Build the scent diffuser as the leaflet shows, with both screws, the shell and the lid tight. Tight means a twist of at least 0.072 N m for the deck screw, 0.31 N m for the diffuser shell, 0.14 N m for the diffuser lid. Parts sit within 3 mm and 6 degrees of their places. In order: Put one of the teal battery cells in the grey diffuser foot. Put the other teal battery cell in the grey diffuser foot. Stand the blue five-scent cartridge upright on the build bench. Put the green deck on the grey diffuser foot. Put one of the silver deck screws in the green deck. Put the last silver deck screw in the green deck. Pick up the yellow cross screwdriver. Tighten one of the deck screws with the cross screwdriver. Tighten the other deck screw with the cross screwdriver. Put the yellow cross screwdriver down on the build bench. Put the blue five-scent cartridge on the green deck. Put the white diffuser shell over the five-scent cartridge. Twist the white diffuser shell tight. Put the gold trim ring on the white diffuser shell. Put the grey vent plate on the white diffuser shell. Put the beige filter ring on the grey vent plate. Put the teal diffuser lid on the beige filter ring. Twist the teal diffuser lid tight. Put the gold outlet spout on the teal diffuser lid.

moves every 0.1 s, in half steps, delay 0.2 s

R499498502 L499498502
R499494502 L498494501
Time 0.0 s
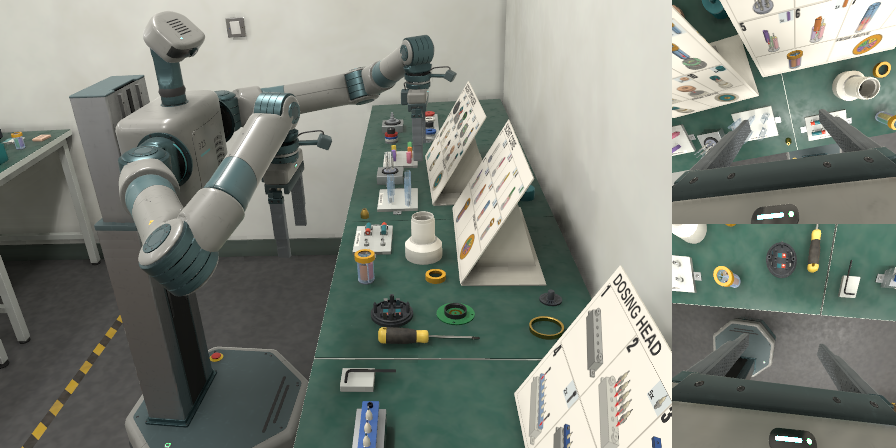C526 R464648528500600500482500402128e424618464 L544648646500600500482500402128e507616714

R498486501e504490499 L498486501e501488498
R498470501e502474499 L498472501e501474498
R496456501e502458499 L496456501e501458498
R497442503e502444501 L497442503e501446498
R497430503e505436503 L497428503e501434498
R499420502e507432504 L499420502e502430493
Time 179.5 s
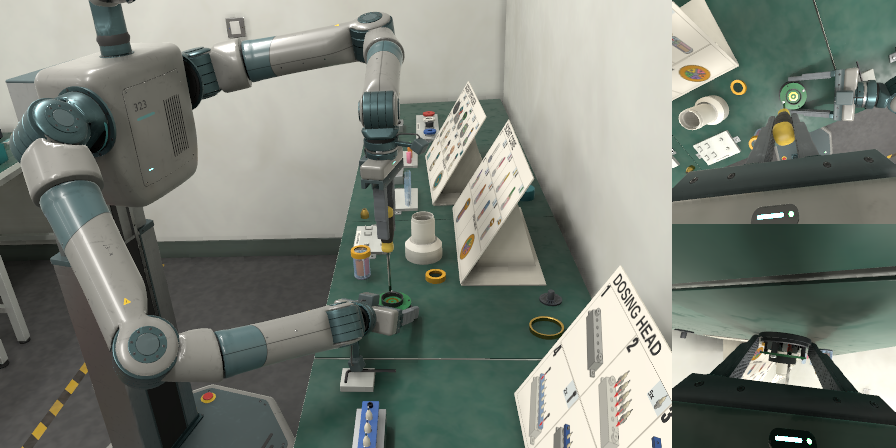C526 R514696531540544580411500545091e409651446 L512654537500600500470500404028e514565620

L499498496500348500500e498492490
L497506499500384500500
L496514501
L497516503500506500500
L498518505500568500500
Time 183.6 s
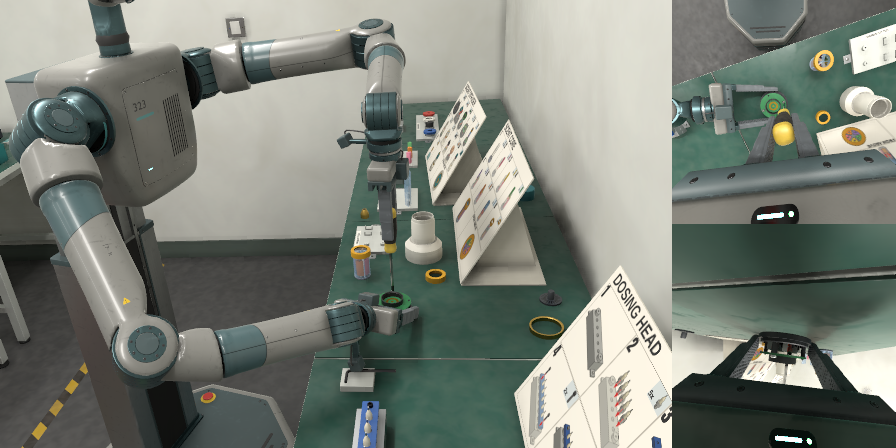C526 R514696531541544580411500545091e409651446 L514654537501600502528498596028e514569619

L496518500497594503500
L496518500496572501500e501516502
hold
L498516501498520501500
hold
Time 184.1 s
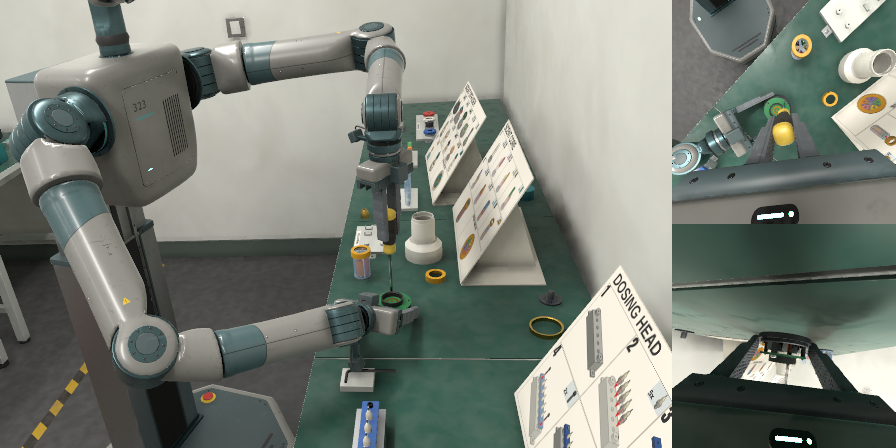C526 R514696531541544580411500545091e409651446 L514654536500600501572499570029e514570619

hold
hold
L497516503497534499500
L496516501497566499500
L496516501497590499500e501514504
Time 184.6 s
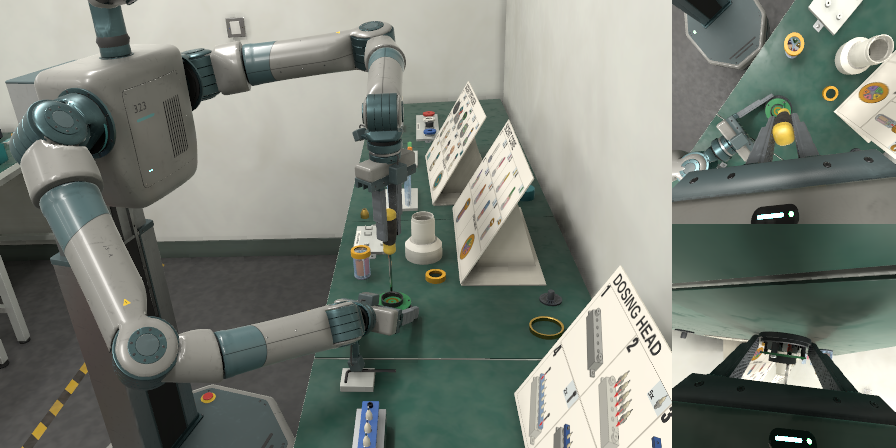C526 R514696531541544580411500545091e409651446 L514654536500600501576499565029e514570619

L496516501498594501500e501512502
L496516501498572501500
hold
L499516503498520501500
L499516503
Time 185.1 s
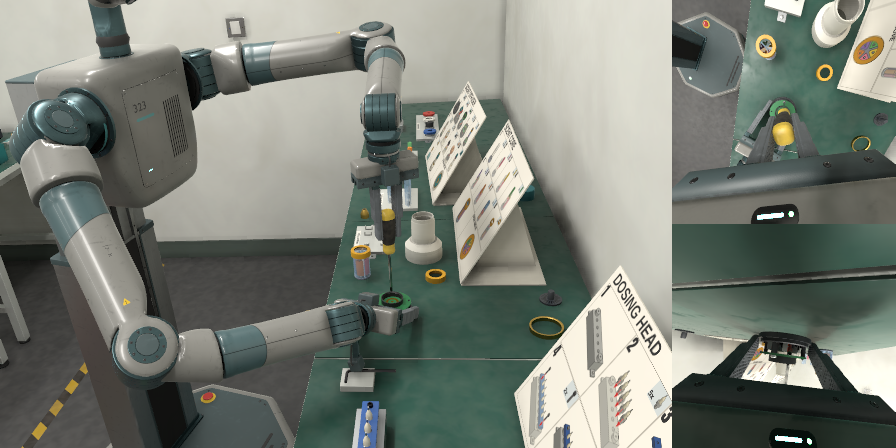C526 R514696531541544580411500545091e409651446 L513654536500600501597500522029e514571619

hold
hold
L497504503
L499496503498494501500
L499494503500456500500
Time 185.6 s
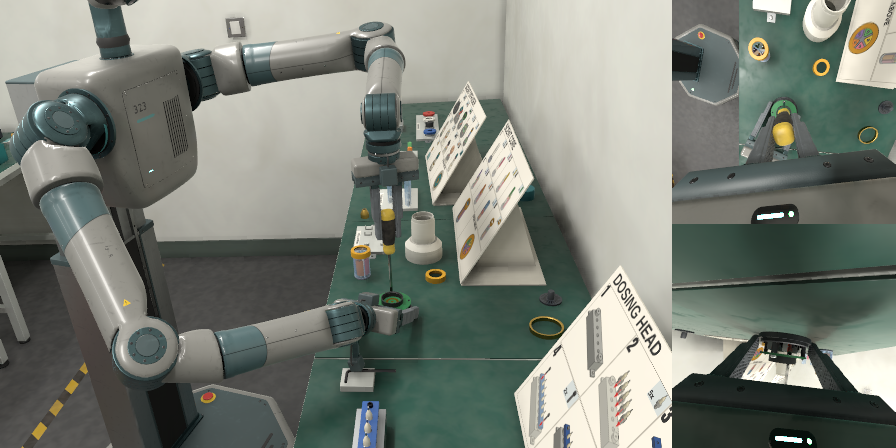C526 R514696531541544580411500545091e409651445 L513654536500600501599500514029e514571619

L499494503500410500500
L499494503500374500500e500492500
L501496502499356498500e499490498
L501496502499350498500e499490498
L501498502500348500500e500496494
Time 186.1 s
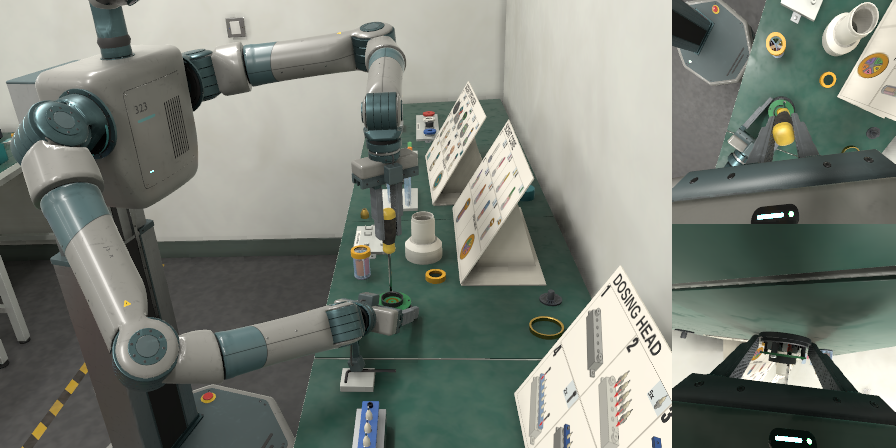C526 R514696531541544580411500545091e409651445 L513654536500600500586500550028e514570620

L499498503500348500500e500496500
L500498504500350500500e499496498
L500498504500350500500e499494498
L500498506500350500500e499494498
L498498505500350500500e499494498
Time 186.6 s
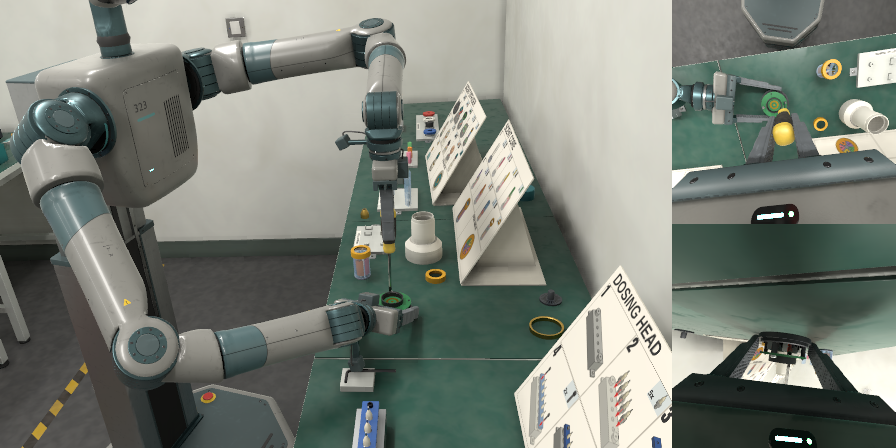C526 R514696531540544580411500545091e409651446 L514654537500600500500500600028e514568620

L496498506500350500500e499494498
L493498505500350500500e499494498
L495498504500350500500e499494498
L495498504500350500500e500494494
L494498502500350500500e500494494
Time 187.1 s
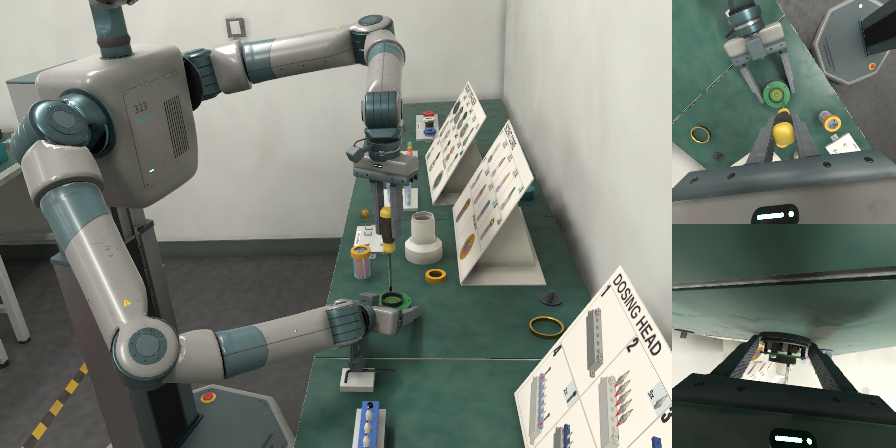C526 R514696531540544580411500545091e409651445 L513654537500600500414500551028e514567620

L494502502500368500500e500496496
L496514501500410500500e500506496
L499520503500464500500e501514497
L501522504500524500500e501518497
L501522504500570500500e502520499
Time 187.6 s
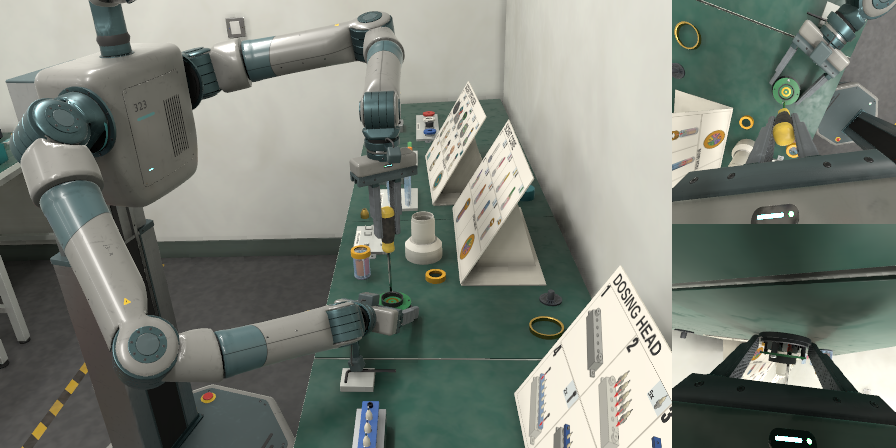C526 R514696531540544580411500545091e409651446 L513654538500600500408500461028e514565620

L501522504500596500500e503520501
L501522502500608500500e503522497
L501522502500612500500e503522497
L500522500500602500500e502522495
L499522503500570500500
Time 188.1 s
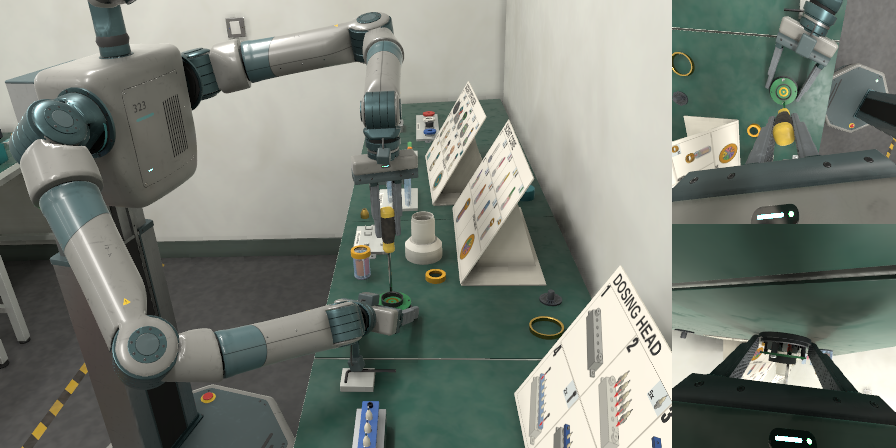C526 R514696531541544580411501545091e409651446 L513654538500600500400500498028e514566620

L499520503501538502500
hold
hold
hold
hold
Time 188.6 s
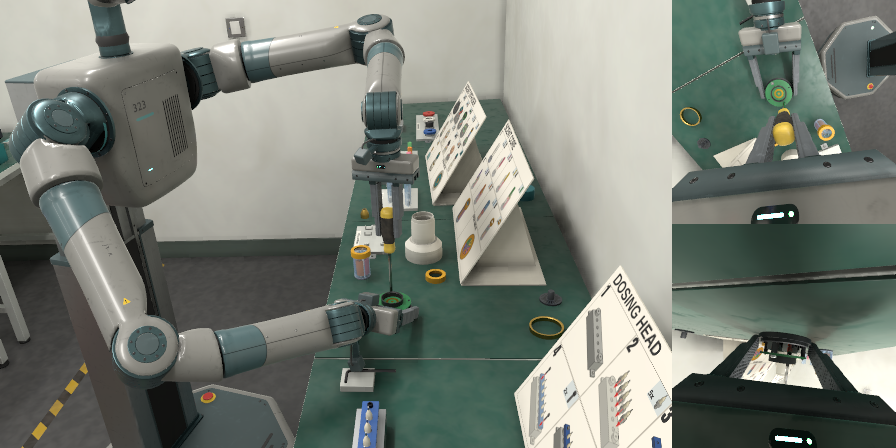C526 R514696531541544580411500545091e409651446 L514654537500600500409500541028e514567620

L497520503500534500500
L497520503500566500500
L499520503500590500500e501518497
L499520503500596500500e501516497
L499520503501572502500
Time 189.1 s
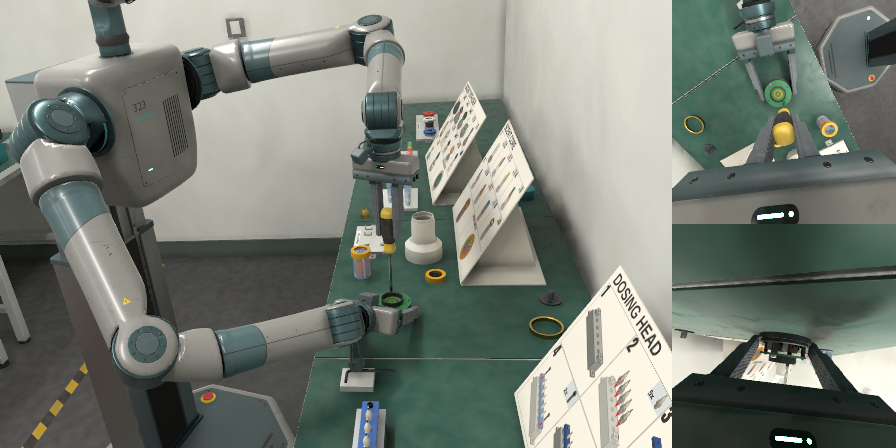C526 R514696531541544580411500545091e409651446 L514654537500600500416500554028e514567620

hold
L498516505502520499500
L498514507502508499500
hold
hold
